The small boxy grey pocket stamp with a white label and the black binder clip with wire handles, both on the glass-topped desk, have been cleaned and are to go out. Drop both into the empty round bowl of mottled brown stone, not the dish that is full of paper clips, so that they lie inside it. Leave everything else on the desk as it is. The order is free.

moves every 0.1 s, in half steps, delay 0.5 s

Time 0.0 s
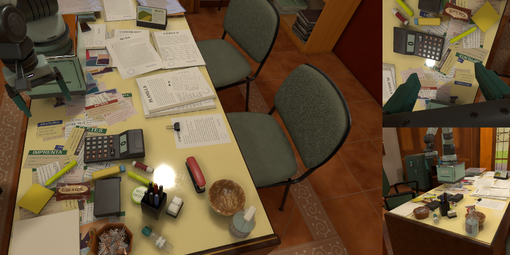C551 R418637375512599497416509446094e405518431

hold
R510506505500498500500
R526516512497494500500
R549528521495488497500
R570540527490482495495
R584548534489476493500
R586548537489472493493
R585546535488472492500
R582544532488472489500
R577544532488472489493
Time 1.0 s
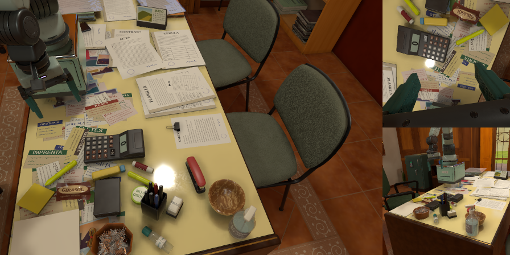C551 R427643379514599494421508439089e409519429

R565536527489474491500
R560532525492474491494
R566532525494474490500e470546402
R576536528491472487495e487560401
R582540532490468485500e504572405
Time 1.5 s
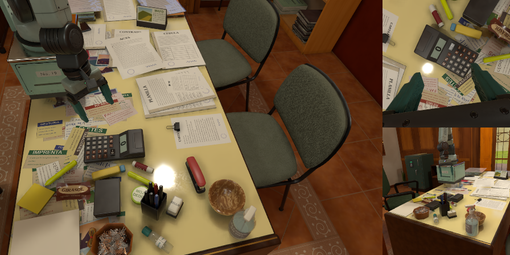C551 R447654387522597490437506423076e415523423

R584540534491468484500
R584542534493468485500
R585544535494470484500
R586548540496470485500
R586548540496470485497
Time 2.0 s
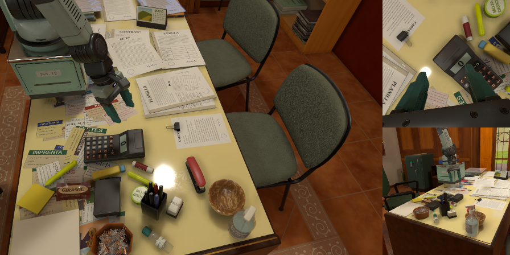C551 R464664394533594488458503409064e410533401

R585548538496472485500
R577544535498478488500
R561536529498484491500
R545526522498488494500
R526514512
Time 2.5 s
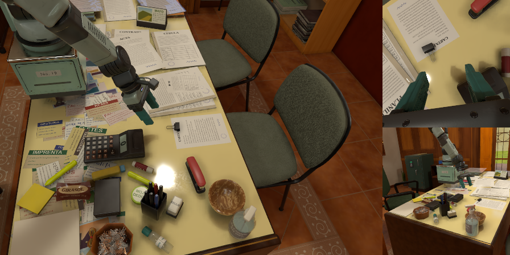C551 R489676404548588495488501401064e422558382

hold
hold
hold
R508524501502498499500
R517546501502496499500
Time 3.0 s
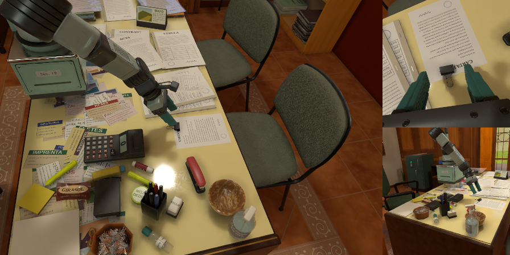C551 R503685411554584501502500400061e432571379

R518556503
R520554502500496500500
R516540500
R510526499500498500460
R503512500500500500460
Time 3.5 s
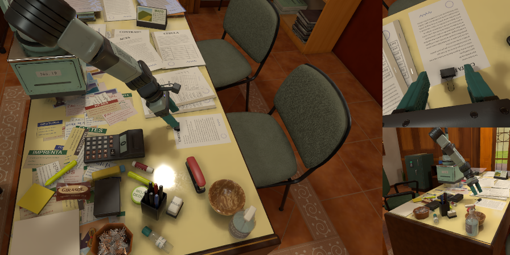C551 R505688411555584502503500400061e433573379

R500506500500500500460
hold
R500500500
hold
hold
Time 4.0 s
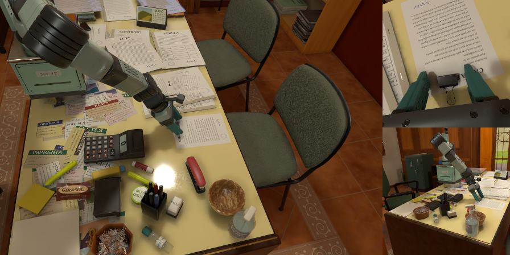C551 R508698411555584503505500400061e437585377

R500500500500500500460
R500500500500500500468
hold
hold
R494482500
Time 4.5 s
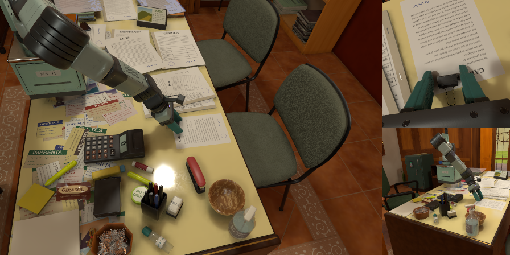C551 R508699411555584503505500400038e437586377

R490462495500502500500
R499444472502510499500
R514438446500518497500
R532444426499526496500
R542454417499530496500
R547462416499532496500
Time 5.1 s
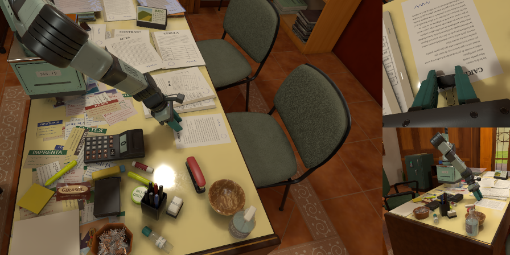C551 R508696411555584503505500400031e437585377

R547466416498534494500
R547470416498534494500
R547474416498534494500
R545476417498534494500
R545478417498536494500
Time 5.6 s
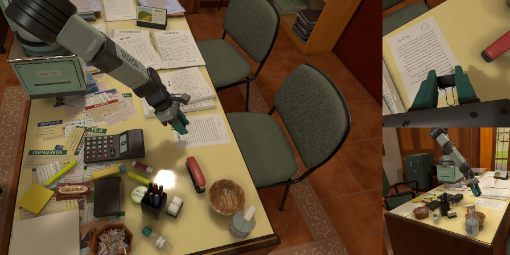C551 R514683395557582492485500401031e433572380

R545480417496536495500
R545482417496536495500
R547484416496534495500
R547488413496534495500
R548496412495534497500e540554510
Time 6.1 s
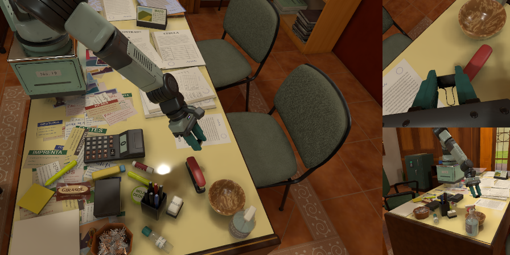C551 R527675371555579472453501412031e440569386

R548504412495532497500
R545520420495528497500
R540532432495524497500
R523540457496516498500
R510538478499510498500
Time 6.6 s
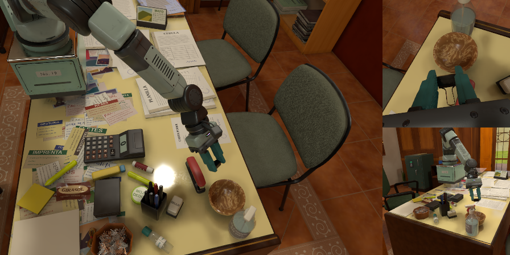C551 R538672351547576455430501428031e449573391

R501524492
hold
R500500500
hold
R502504499
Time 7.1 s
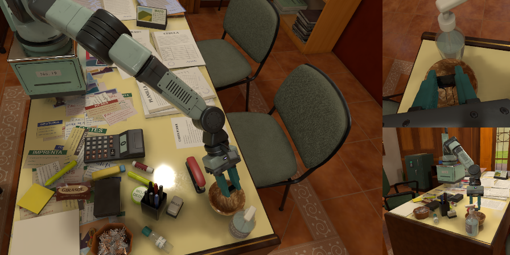C551 R547679335538574444417500445031e458596393

R505522496498502501500
R508544494
R508556491
R507552489
R508540494
R505528496499498498515
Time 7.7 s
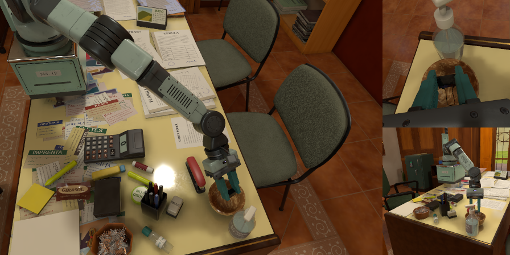C551 R547681334537573443416500445031e459599393

R503512497499500498510
R499506498500500500500
hold
hold
hold
